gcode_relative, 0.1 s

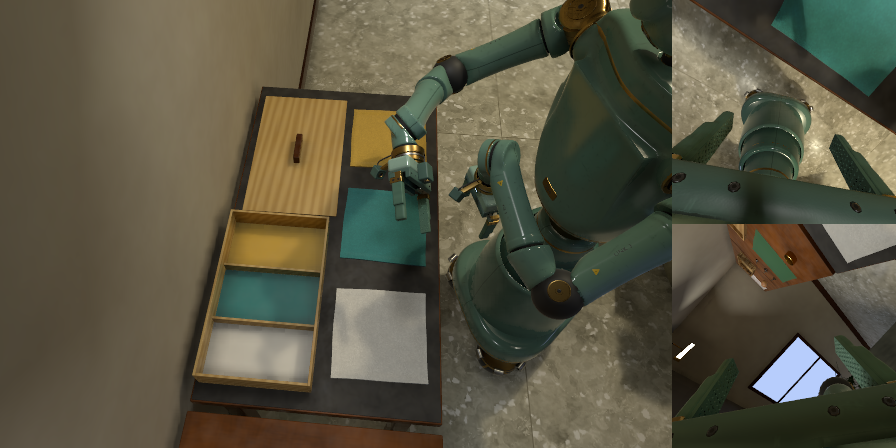R 546 90 1095, 18 95 -25, -57 -10 -82, 110. L 348 18 941, 0 0 -100, 0 -100 0, 110. Base. Camera 816 563 1958, -12 -50 -86, -97 23 0

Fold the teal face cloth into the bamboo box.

T1 G91 G1 X0.8 Y-8.6 Z-17.8 A-7.9 B-1.8 C1.9 S110.0
